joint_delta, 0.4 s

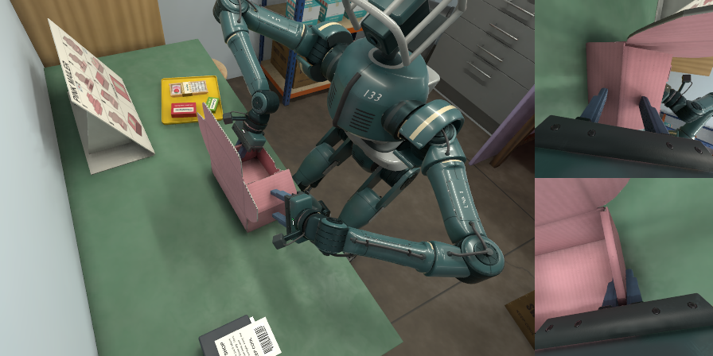R joints 117 32 -124 127 -110 65 -77, 425 -118 27, 44 -2 -90, -7 -100 -1, 9. L joints 74 62 -77 108 130 -53 19, 440 121 91, 3 -85 -53, -17 -52 83, 55. Torso joints 260. Base. Camera 767 487 823, -38 -49 -79, -84 54 7

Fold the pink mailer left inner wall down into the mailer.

R491494494496492499504491 L504492496505483509513503 B500500500
